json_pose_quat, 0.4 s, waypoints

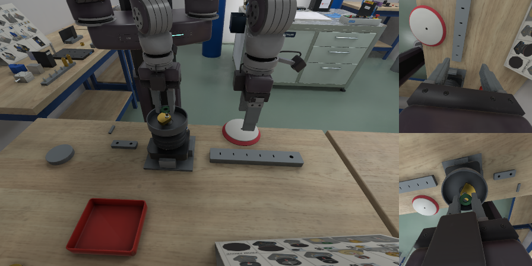R 409 -29 193, 0 0 -100, -34 -94 0, 29. L 531 161 212, 0 0 -100, 94 -35 0, 70. Base. Camera 851 -71 499, -69 23 -68, 30 95 2
{"right": {"position": [0.409, -0.029, 0.193], "rotation": [0.002, -0.985, 0.175, -0.001], "gripper": 0.029}, "left": {"position": [0.531, 0.161, 0.212], "rotation": [0.001, -0.820, -0.572, -0.002], "gripper": 0.070}, "base": [0.000, 0.000, 0.000]}

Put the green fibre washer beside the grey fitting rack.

{"right": {"position": [0.303, -0.113, 0.179], "rotation": [0.001, -0.985, 0.175, -0.001], "gripper": 0.023}}
